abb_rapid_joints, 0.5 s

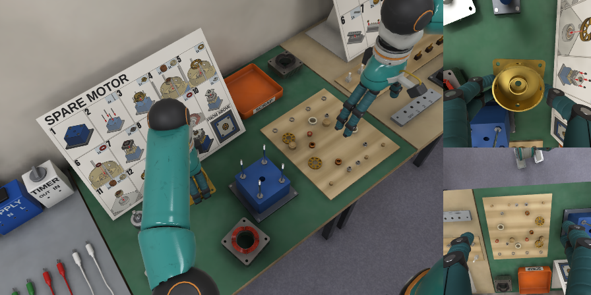R joints 106 84 -37 119 116 -115 -7, 400 -256 192, 0 0 -100, 25 97 0, 126, tips 0 -75 145, 12 74 146, -12 74 146. L joints 125 38 -78 57 -82 95 26, 635 67 82, 0 0 -100, 93 -36 0, 65, tips 0 44 146, 12 -38 146, -12 -38 147. Torso joints 355. Base. Camera 277 262 778, 44 -36 -82, -75 -65 -11
T_ROB_R: MoveAbsJ [106.3,83.9,-36.9,118.7,116.2,-114.9,-6.8], vmax, fine, tool0;
T_ROB_R: g_MoveTo 126.1;
T_ROB_R: Set_thumb [0.0,-75.0,145.3];
T_ROB_R: Set_index [11.5,74.0,146.4];
T_ROB_R: Set_middle [-11.5,73.9,146.4];
T_ROB_L: MoveAbsJ [125.0,38.0,-77.7,57.1,-81.8,95.1,25.7], vmax, fine, tool0;
T_ROB_L: g_MoveTo 65.5;
T_ROB_L: Set_thumb [0.0,44.3,145.5];
T_ROB_L: Set_index [11.5,-38.4,146.4];
T_ROB_L: Set_middle [-11.5,-38.1,146.6];
Set_torso [354.6];
Set_base [0.0,0.0,0.0];

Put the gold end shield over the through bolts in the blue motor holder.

T_ROB_R: Set_index [11.5,73.3,147.1];
T_ROB_R: Set_middle [-11.5,73.4,146.9];
T_ROB_L: MoveAbsJ [133.2,36.0,-74.7,61.3,-77.1,102.3,38.7], vmax, fine, tool0;
T_ROB_L: g_MoveTo 51.0;
T_ROB_L: Set_thumb [0.0,29.8,143.8];
T_ROB_L: Set_index [11.5,-26.8,144.6];
T_ROB_L: Set_middle [-11.5,-27.0,144.6];
